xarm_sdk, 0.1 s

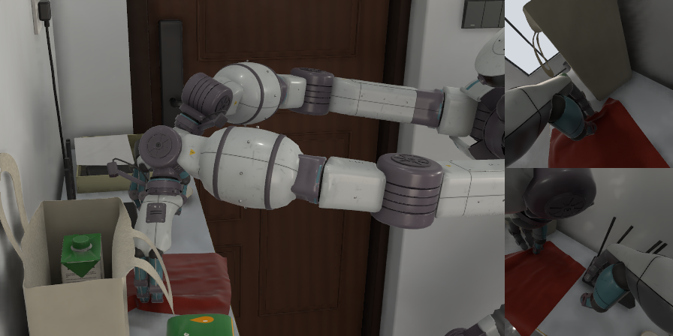R 966 48 1042, -3 18 -98, 99 14 -1, 30, tips 21 33 153, 30 83 154, 6 83 155. L 1009 272 990, 3 -1 -100, -14 -99 1, 16, tips 22 -39 154, 30 -76 155, 6 -76 155. Camera 1044 1404 1679, -18 -91 -37, -98 19 1
right.set_servo_cartesian([966.2, 47.6, 1042.3, -179.6, -10.3, 98.2])
right.set_gripper_position(213)
right.move_thumb(21.0, 32.6, 153.2)
right.move_index(29.9, 82.8, 154.4)
right.move_middle(6.1, 82.9, 154.7)
left.set_servo_cartesian([1009.1, 272.4, 990.3, 179.7, -1.6, -8.1])
left.set_gripper_position(115)
left.move_thumb(21.6, -39.5, 153.7)
left.move_index(29.7, -76.0, 154.9)
left.move_middle(5.7, -76.0, 154.8)

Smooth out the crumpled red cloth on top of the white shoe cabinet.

right.set_servo_cartesian([966.6, 46.9, 1042.3, -179.6, -10.4, 98.2])
right.set_gripper_position(214)
right.move_thumb(21.2, 32.3, 153.3)
right.move_index(29.6, 82.2, 154.8)
right.move_middle(6.1, 83.0, 154.7)
left.set_servo_cartesian([1009.8, 272.4, 987.5, 179.7, -1.7, -8.1])
left.set_gripper_position(113)
left.move_thumb(21.8, -39.5, 153.7)
left.move_index(29.6, -76.7, 154.5)
left.move_middle(5.8, -76.3, 154.7)
